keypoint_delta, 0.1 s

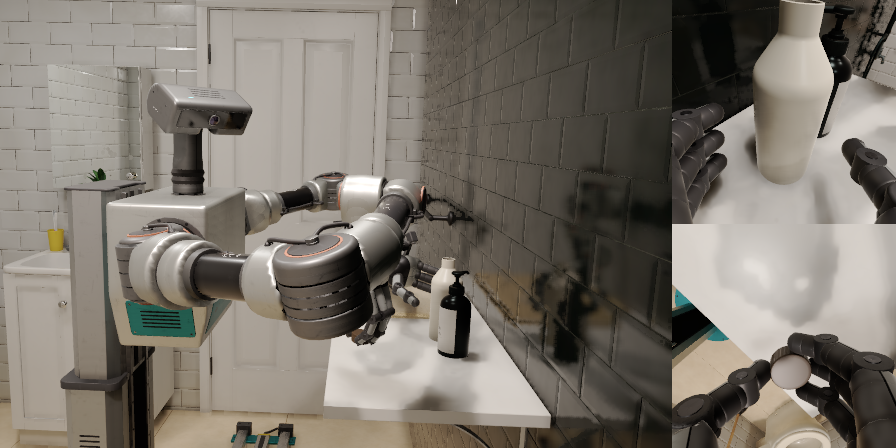R 50 333 948, 0 100 0, 79 0 -61, 27, tips 0 -18 144, 23 12 144, 0 27 148, -23 16 146. L 217 331 1169, 54 31 -78, -82 0 -57, 96, tips 0 57 145, 23 -56 147, 0 -56 147, -23 -55 147. Base. Camera 1419, 0 15 99, 100 -3 0

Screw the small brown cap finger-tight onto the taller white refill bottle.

R505447504508500485489500512t500504498i500503501m500485496r500499499 L514503480507499504493499495t500493500i500506500m500505500r500506500 B500500500
